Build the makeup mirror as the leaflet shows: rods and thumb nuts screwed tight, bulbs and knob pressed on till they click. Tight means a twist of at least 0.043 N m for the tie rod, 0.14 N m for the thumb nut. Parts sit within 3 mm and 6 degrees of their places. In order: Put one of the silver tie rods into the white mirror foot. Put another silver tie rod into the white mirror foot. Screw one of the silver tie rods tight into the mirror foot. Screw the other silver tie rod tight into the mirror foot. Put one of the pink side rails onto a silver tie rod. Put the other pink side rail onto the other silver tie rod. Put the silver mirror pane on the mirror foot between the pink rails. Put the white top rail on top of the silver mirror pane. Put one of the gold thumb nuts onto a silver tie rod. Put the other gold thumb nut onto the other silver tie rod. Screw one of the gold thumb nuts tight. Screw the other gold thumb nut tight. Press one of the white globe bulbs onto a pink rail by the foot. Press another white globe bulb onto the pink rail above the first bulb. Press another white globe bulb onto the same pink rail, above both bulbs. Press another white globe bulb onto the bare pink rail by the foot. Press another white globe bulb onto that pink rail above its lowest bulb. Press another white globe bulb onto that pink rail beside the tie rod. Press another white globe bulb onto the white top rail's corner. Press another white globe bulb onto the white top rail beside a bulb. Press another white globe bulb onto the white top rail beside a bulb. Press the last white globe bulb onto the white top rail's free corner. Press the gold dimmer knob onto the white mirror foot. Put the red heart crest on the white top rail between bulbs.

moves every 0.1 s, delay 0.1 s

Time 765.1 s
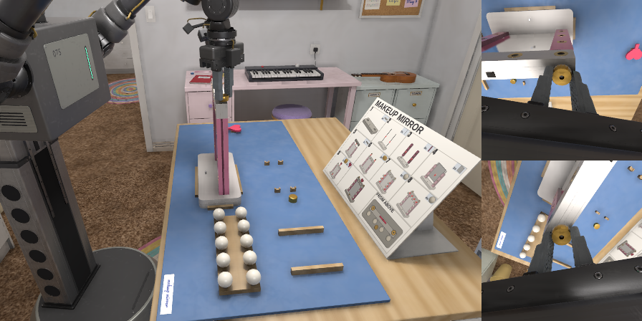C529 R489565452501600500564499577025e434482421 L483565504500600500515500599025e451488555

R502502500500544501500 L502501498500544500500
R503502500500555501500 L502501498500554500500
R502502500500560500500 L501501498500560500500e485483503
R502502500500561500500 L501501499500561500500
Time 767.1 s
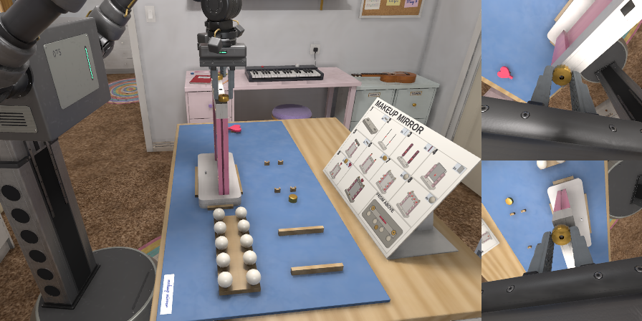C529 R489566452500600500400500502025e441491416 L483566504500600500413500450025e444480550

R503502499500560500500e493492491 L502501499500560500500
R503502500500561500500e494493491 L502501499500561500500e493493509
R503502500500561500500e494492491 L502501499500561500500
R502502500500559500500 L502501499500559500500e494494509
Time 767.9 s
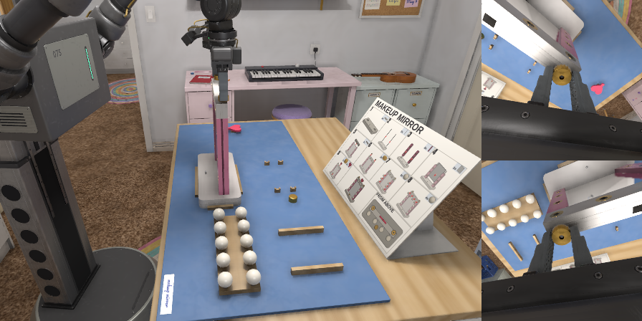C529 R489566452501600500503500600025e442492415 L483566504500600500451500587025e443480550

hold
R503502500500500500500
hold
hold
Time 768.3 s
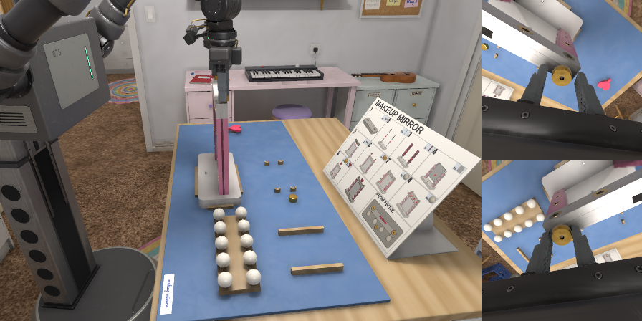C529 R489566452500600500511500599036e442492415 L483566504500600500457500591040e443479550

hold
R502501501500498501500 L502501500500498500500
R502501500500487501500 L503502500500487500500
R502502500500473500500 L503502499500473500500
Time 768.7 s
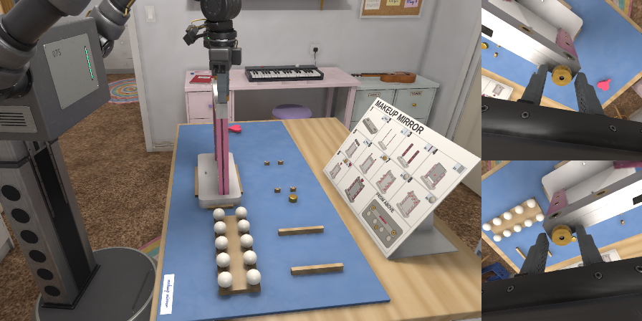C529 R489566452500600500508500600040e442492415 L483566504501600500455500589040e443479550

R503502500500457500500e486483495 L503501499500457501500
R503502500500446500500 L502501499500446500500
R502500500500441500500 L502501500500441500500
R501500500500439500500 L502501500500439500500
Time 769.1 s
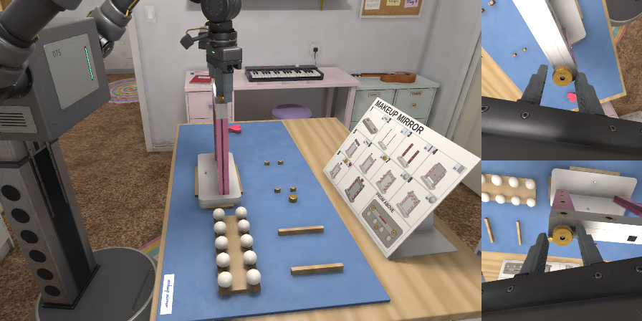C529 R489566452500600501447500585040e440489416 L483566504500600500411500545040e446482551

R502501500500439500500 L502501500500439500500
R502502500500439501500 L502501499500439500500
R503501500500439500500e489488497 L502502499500439500500
R503501500500439500500e492491493 L502502500500439500500e497497510
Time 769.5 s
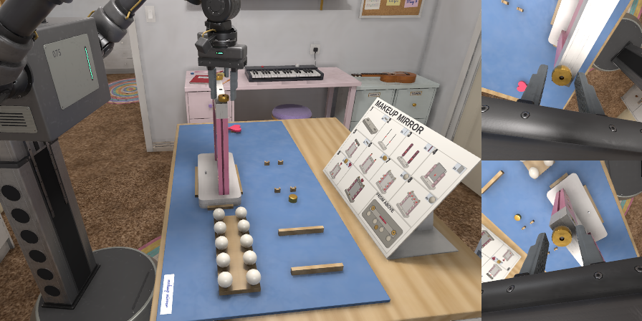C529 R489566452499600500401499514040e437486418 L483565504500600500408500460040e449486553

R502501500500439500500e493493492 L502502500500439500500e495494509
R502501499500439500500 L502501499500439500500e493492508
R502501499500439500500e491490494 L501501498500439501500e494494508
R502501500500440500500e493492493 L501500499500440501500e493492507
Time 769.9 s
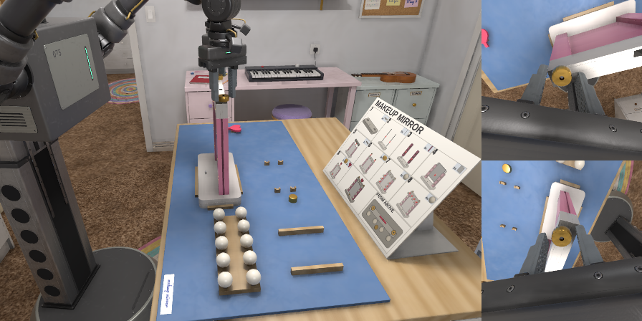C529 R489566452500600500426500433040e437486419 L483566504500600500471500404040e450487554

R503502500500440500500e494493492 L502501499500439500500e494493508
R503502500500440500500e493492493 L503502499500439500500e494493508
R502502500500439500500e491490493 L502502500500439500500e494494509
R502501500500439500500e491490493 L502501500500440500500e495495509
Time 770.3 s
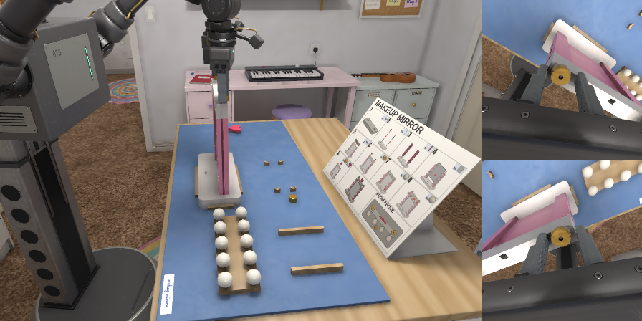C529 R489566452500600500503500400040e437486419 L483566504500600500555500416040e450487554

R502501500500440500500e492491493 L502501500500440500500e494493508
R503501500500439500500e493492492 L502501499500439501500e494494508
R503502500500439500500e493492492 L502501499500438501500e494493507
R503502500500439501500e491490493 L502501498500439500500e494494508
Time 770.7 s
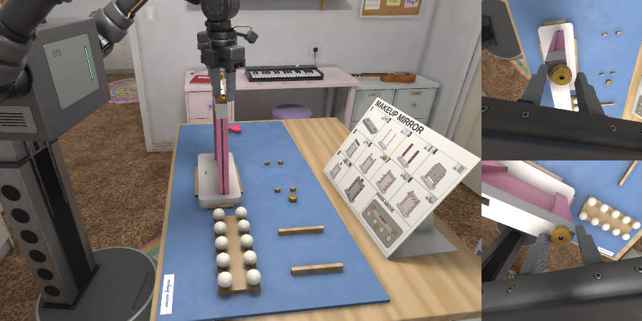C529 R489566452501600499578499437040e437486419 L483566504500600500599500487040e450487554

R502502500500439501500e492490493 L502501499500439500500e493492508
R502501501500439500500e492491492 L502501500500439500500e494493508
R502501501500439500500e492491491 L502501500500439500500e493493508
R503501500500441500460e491490493 L502502499500441500460
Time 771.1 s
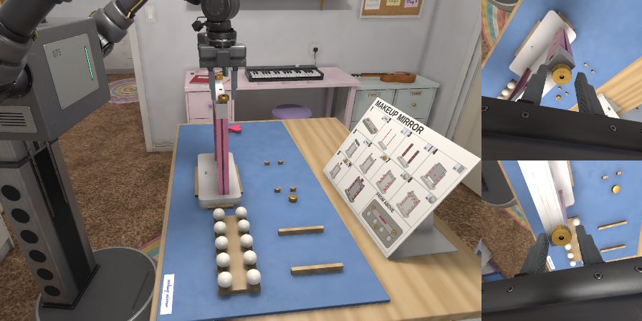C529 R489566452501600500598499519040e437486419 L483565504501600500574500567040e450487554

R503501499500450500500 L502501499499450501500
R503501500500462501500 L502501499499462501500
R502501501500478501500 L502501499500478500500
L501501499500492500500
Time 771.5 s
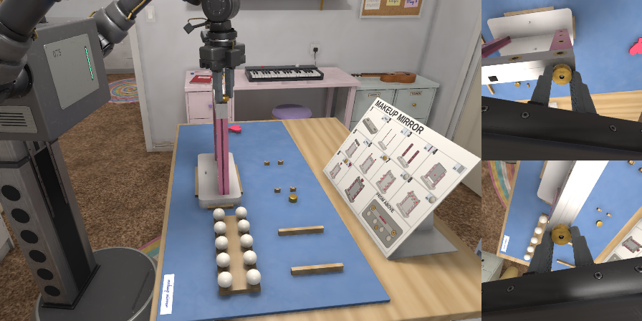C529 R489566452500600500567500574026e436484419 L483566504500600500518500598025e452489555

hold
hold
hold
hold
R502501500500514500500 L501501499500513501500e491489506
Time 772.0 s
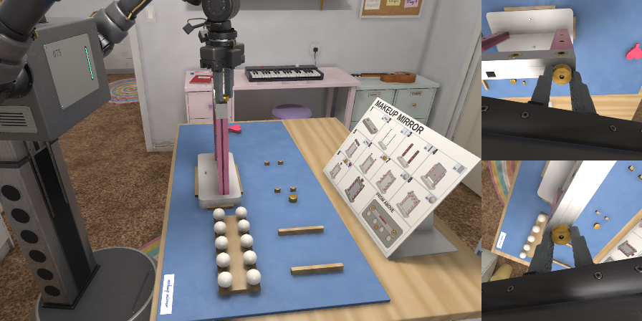C529 R489566452500600500565500576025e435484420 L483566504501600500515500599025e452490555

R502501500500529500500 L501501499500528501500
R502501500500544500500 L501501499500544500500
R502501501500554500500 L501501499500554500500e487485504
R502501501500559500500 L502501500500560500500
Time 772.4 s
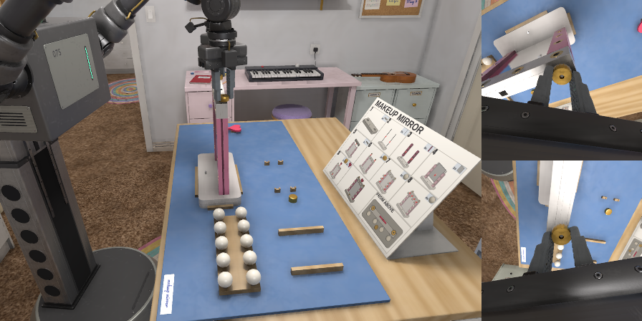C529 R489566452500600500592500540025e437486418 L483566504501600500557500582025e451488555

R502501501500560500500 L502501500500561500500
R503501501500561500500 L502501500500561500500e484482501
R503501501500561500500e498498489 L502501499500561500500
R503501501500561500500e494493491 L502501499500561500500
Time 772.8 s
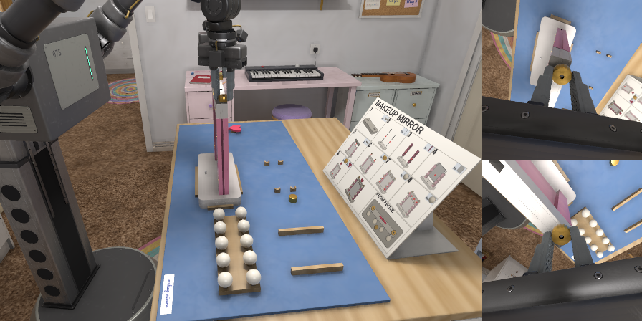C529 R489566452500600499590500456025e440490416 L483566504500600499600500509025e447484553

R504501501500561500500e493492492 L503501500500561500500
R504501501500561500500e493492492 L503501500500560500500e489489505
R504501500500561500500e492491492 L503501500500561500500
R504501500500561500500e492491491 L503501500500561499500e492493508
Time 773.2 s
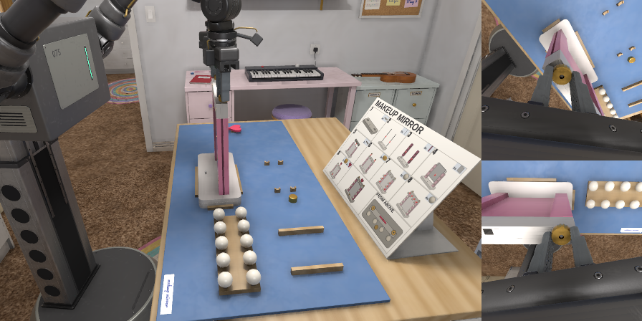C529 R489566452499600500524500403025e441491416 L483566504499600500572500430025e444481551

R504501500500561499500e493492490 L502501500500561499500e494495510
R504501500500562500500e493492490 L502501499500561499500
R504501499500561500500e493491491 L503501499500561500500e492491507
R504501499500561500500e493492490 L502501499500561500500
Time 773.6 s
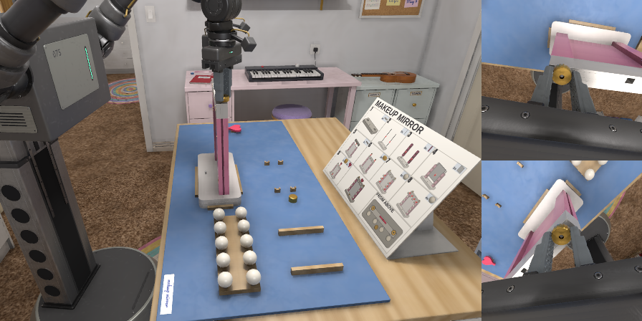C529 R489566452499600500442500419025e441491416 L483566504500600500493500400025e444480550

R504502498500561500500e493492490 L503501499500561500500e494494509
R504501498500561500500e494493490 L503501499500561500500
R504501498500561500500e494493490 L503501499500561500500e494494509
R503501498500561500500e493492491 L502501499500560500500e493493510
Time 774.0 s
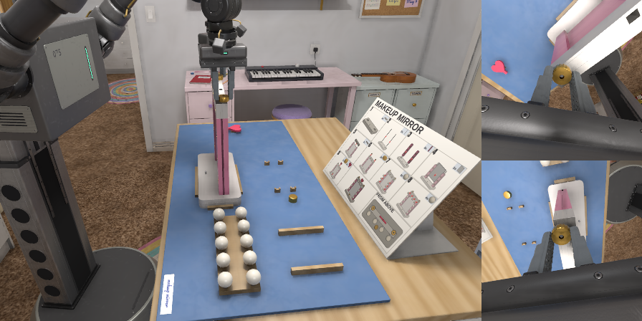C529 R489566452500600501400500491025e441491416 L483566504500600500419500441025e444480550

R503501498500562500500e493491491 L503501499500561500500e493493509
R503501498500561500500e493492490 L502501499500561500500e493493509
R502501498500560500500e494492491 L502501499500561500500
R502501498500561501500e492491491 L502501499500561500500e492492508
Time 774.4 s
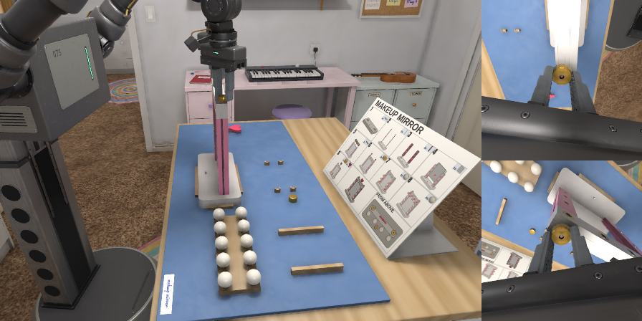C529 R489566452500600501429500571025e441491415 L483566504500600500403500524025e444481550

R502501499500559501500e493492491 L502501499500559500500
R501501499500551501500 L502501499500550500500
R501501499500538500515 L501501499500538500515
R501501499500521501500 L501501499500521500500
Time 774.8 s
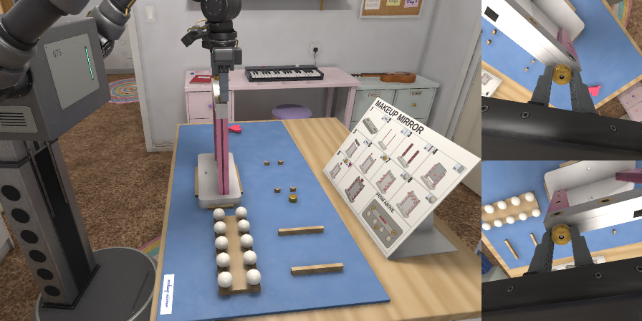C529 R489566452501600500498500600025e441492415 L483566504500600500446500584025e443479550

R501501500500508501500 L501501499500508500500
hold
R502501500500498500500 L502501500500498500500
R503502500500487500500 L502502500500487500500
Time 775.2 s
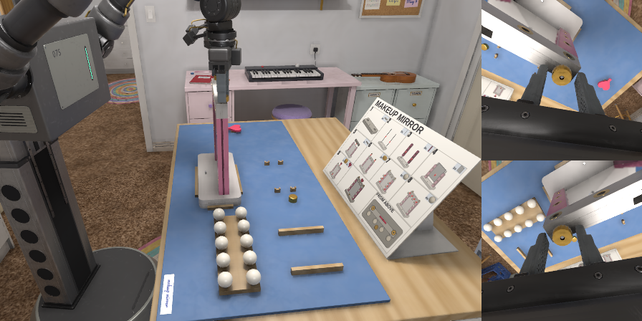C529 R489566452500600500511500599040e442493414 L483566504500600500457500590040e442479549

R503501500500473500500 L502502499500473500500
R503501500500457501500e487483497 L502501499500457500500
R502501501500446501500 L502501500500445500500
R502501501500440500500 L502501500500440500500
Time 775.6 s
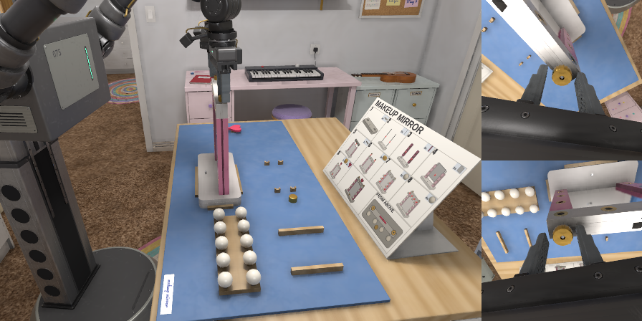C529 R489566452500600500466500594040e441491415 L483566504501600500422500563040e444480550

R502501501500440500500 L502502500499440500500
R502502500500439500500e483480500 L503501499499439500500
R503501499500439500500e485483499 L502502499500439501500
R502501499500440500500e490488495 L502501499500440501500
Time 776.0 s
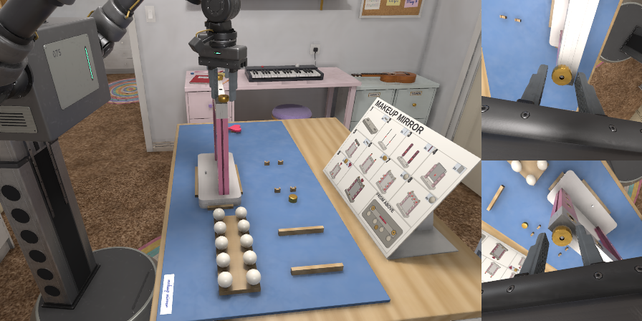C529 R489566452500600500406500534040e438487418 L483566504500600500402500481040e448484553

R503501499500440500500e492490494 L502501499500440500500
R503502500500439500500e492491494 L502501499500439500500e497496509
R502502500500439501500e492491494 L502501499500438501500
R502501500500440500500e492491493 L502500499500439501500e493492506
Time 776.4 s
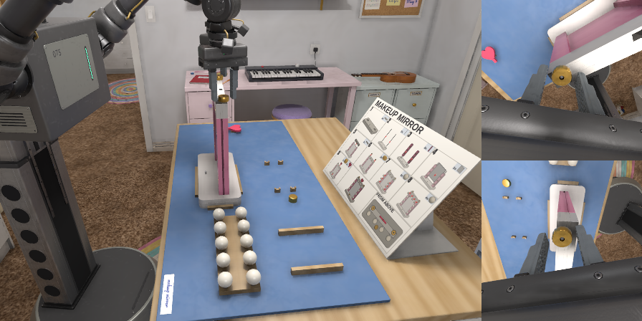C529 R489566452500600500413500451040e437486418 L483566504500600500451500413040e450487554

R502501500500439500500e492492492 L502501499500439500500
R502501500500439500500e491491493 L502501499501440500500e492491506
R502501500500440500500e492490494 L502501499500440500500
R503501500500439500500e492490493 L502501499500439500500e493492507
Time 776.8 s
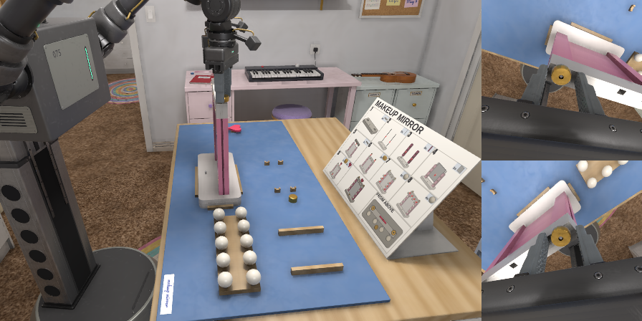C529 R489566452500600500481500402040e437486419 L483565504500600500535500406040e450488554

R503501500500439500500e492491492 L502502500500439501500e495494508
R503501500500439500500e492491492 L502501500500439501500e493492507
R502501500500439500500e491490493 L502501499500439500500e494494509
R502501500500440500500e491491493 L502501499500440500500e493492508
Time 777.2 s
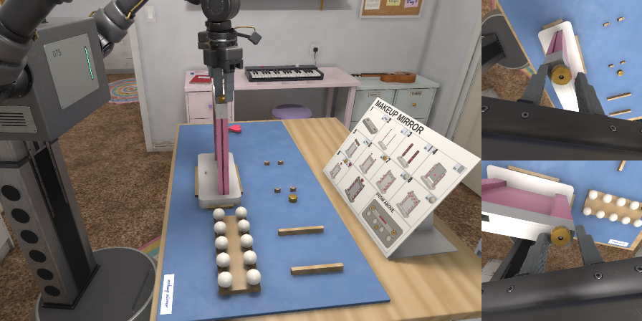C529 R489566452500600500563499422040e437486419 L483566504500600500594500467040e450487554

R502501500500440501500e492491493 L502501500500440500500e494494509
R502502500500440501500e493491492 L502501500500440500500e493492508
R503502500500440500500e492490493 L502502499500440501500e494494508
R503502501500439500500e491491492 L502501499499439501500
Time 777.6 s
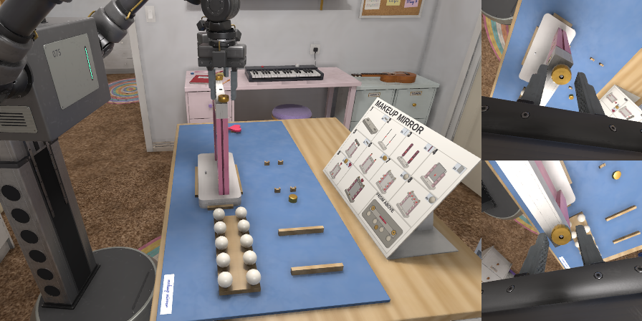C529 R489566452500600500600500498040e437486419 L483565504501600500587499550040e450487554

R502501501500441500460 L502501499500441500460e495494508
R502501501500450500500 L502501500500449500500
R502501500500463500500 L501501499500462500500
R502501500500479501500 L502501499500479501500e495496508
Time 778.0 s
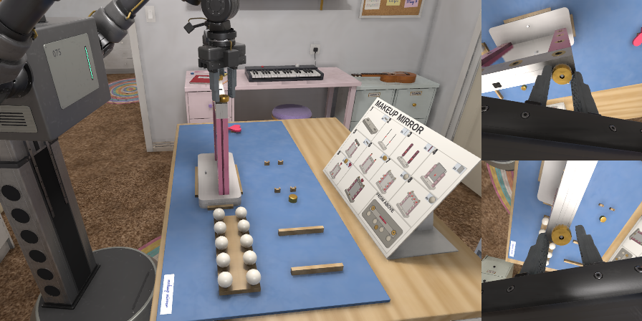C529 R489566452501600500574499568032e436484419 L483565504501600500527500596025e451488555

hold
L502501499500499500500
hold
R502501500500500500500
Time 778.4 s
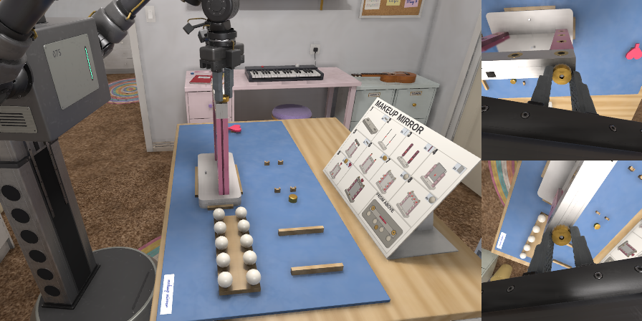C529 R489566452500600500565500576026e435484420 L483565504501600500515500599025e451488555

hold
hold
R502501500500514500500 L502501499500513500500
R502501500500529500500 L502501499500528500500
R503501500500543500500 L502501499500544500500e488486506
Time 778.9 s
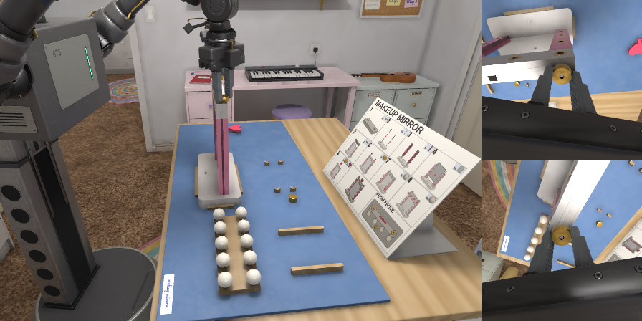C529 R489566452501600500574500568025e435484420 L483565504500600500527500596025e451488554

R503501499500554500500 L502501500500555500500
R503501499500560500500 L502502499500560500500
R503501500500560500500 L502502499500560500500e485483502
R503501500500561500500 L502502499500560500500
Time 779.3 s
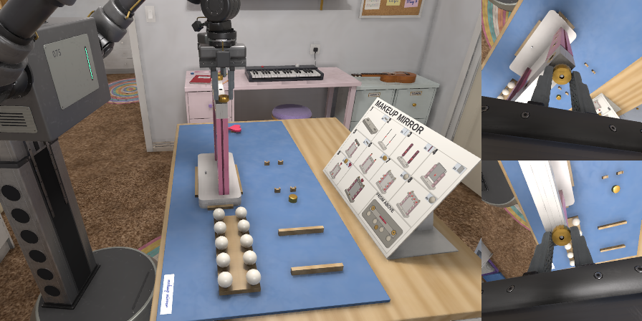C529 R489566452500600499600500498025e438487418 L483566504500600500586500550025e449485554

R503501499500561500500 L502502500500561500500
R503501500500560500500e497498488 L502502500500560500500e484483501
R503501500500560500500e493492490 L502502500500560500500e486486502
R502501500500562500500e492490491 L502502499501561500500
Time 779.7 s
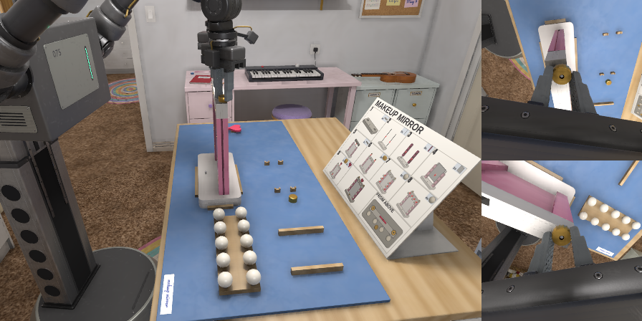C529 R489566452500600499563500422025e441491416 L483566504500600499594500467025e445481551

R503501500500561500500e493492491 L502502499500561500500e493493507
R503501500500560500500e493492492 L502502499500561500500
R503501500500560500500e492491492 L503502500500560500500e494495509
R503501500500562500500e493492491 L502502499500561500500e495495509
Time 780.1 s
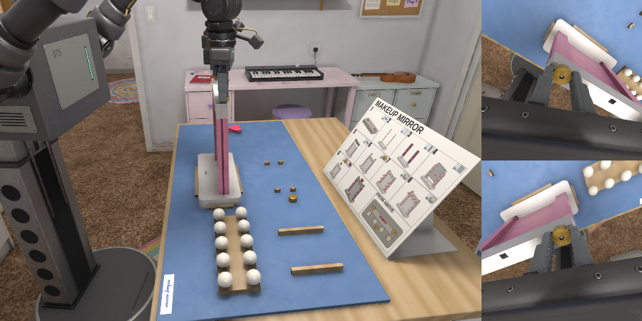C529 R489566452500600500482500402025e441491416 L483566504499600500536500407025e444480550

R503501500500562500500e493492491 L502502499500561500500e494494509
R503501499500561500500e493491491 L503502499500561500500e492492508
R502501499500560500500e493491490 L503502499500561500500e492492508
R503501499500561500500e493492491 L502502499500561500500e493493509
